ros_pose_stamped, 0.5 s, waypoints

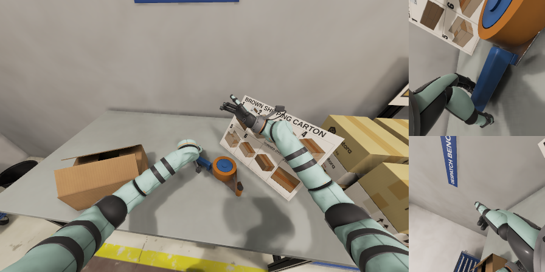R 573 -72 327, -25 89 37, 93 32 -15, 0, tips 54 81 67, 19 68 88, 4 71 93. L 615 56 28, 24 35 -91, -82 58 1, 55, tips 13 -6 105, 18 -73 105, 3 -73 105. Base. Head 0 33. Camera 156 0 566, 76 0 -66, 0 -100 0
right_pose: {position: {x: 0.5731, y: -0.0719, z: 0.3273}, orientation: {x: -0.374, y: -0.417, z: -0.445, w: 0.699}}
right_gripper: {position: 0.0000}
right_thumb: {thumb_x: 0.0538, thumb_y: 0.0808, thumb_z: 0.0673}
right_index: {index_x: 0.0195, index_y: 0.0676, index_z: 0.0885}
right_middle: {middle_x: 0.0037, middle_y: 0.0707, middle_z: 0.0934}
left_pose: {position: {x: 0.6145, y: 0.0564, z: 0.0277}, orientation: {x: -0.447, y: 0.868, z: 0.102, w: 0.190}}
left_gripper: {position: 0.0546}
left_thumb: {thumb_x: 0.0127, thumb_y: -0.0058, thumb_z: 0.1048}
left_index: {index_x: 0.0175, index_y: -0.0731, index_z: 0.1049}
left_middle: {middle_x: 0.0035, middle_y: -0.0730, middle_z: 0.1054}
base: {forward: 0.0000, left: 0.0000, turn_left: 0.000}
head: {pan: 0.001, tilt: 0.574}

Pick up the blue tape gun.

right_pose: {position: {x: 0.5727, y: -0.0726, z: 0.3275}, orientation: {x: -0.374, y: -0.418, z: -0.445, w: 0.699}}
right_thumb: {thumb_x: 0.0534, thumb_y: 0.0810, thumb_z: 0.0668}
right_index: {index_x: 0.0199, index_y: 0.0681, index_z: 0.0881}
right_middle: {middle_x: 0.0037, middle_y: 0.0705, middle_z: 0.0933}
left_pose: {position: {x: 0.6146, y: 0.0579, z: 0.0260}, orientation: {x: -0.448, y: 0.867, z: 0.101, w: 0.191}}
left_gripper: {position: 0.0453}
left_thumb: {thumb_x: 0.0127, thumb_y: -0.0098, thumb_z: 0.1048}
left_index: {index_x: 0.0175, index_y: -0.0671, index_z: 0.1059}
left_middle: {middle_x: 0.0035, middle_y: -0.0680, middle_z: 0.1054}
base: {forward: 0.0000, left: 0.0001, turn_left: 0.000}
head: {pan: 0.002, tilt: 0.574}
